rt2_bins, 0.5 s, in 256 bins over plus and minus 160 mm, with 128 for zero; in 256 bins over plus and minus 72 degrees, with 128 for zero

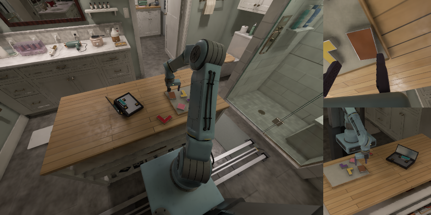R 581 -138 80, 0 0 -100, 24 97 0, 71. Camera 12 155 633, 59 -24 -77, -38 -93 0

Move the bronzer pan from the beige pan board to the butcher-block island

0 128 128 118 128 128 128 3
